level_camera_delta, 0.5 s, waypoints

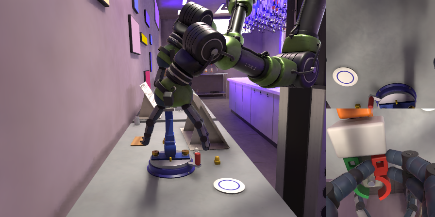R 27 97 707, 0 100 -9, 100 0 -3, 12, tips 0 -15 144, 12 13 145, -12 14 145. L 21 182 557, 0 100 0, -96 0 27, 126, tips 0 75 145, 12 -74 147, -12 -74 147. Base. Camera 415, -1 18 98, 100 4 0

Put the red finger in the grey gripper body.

R503499499500500500504t500497500i500503500m500503500 L500500500
